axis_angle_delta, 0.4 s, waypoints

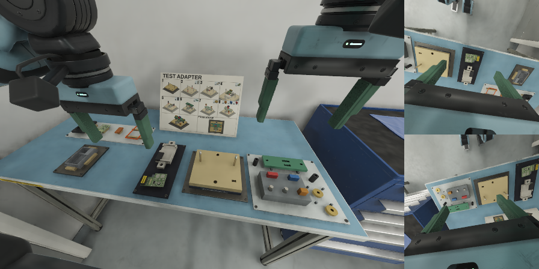R 416 -117 1194, 0 0 -100, 0 100 0, 110. L 378 212 1132, 0 0 -100, 0 100 0, 110. Base. Head 9 40. Camera 199 14 1319, 75 12 -65, 16 -99 0

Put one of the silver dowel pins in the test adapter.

right position: -0.1 -0.1 0.0; rotation: 0.94 -0.33 0.00 0.1
left position: -0.1 -0.1 0.0; rotation: 0.93 -0.35 0.08 0.1
base: 1.2 1.6 0.0
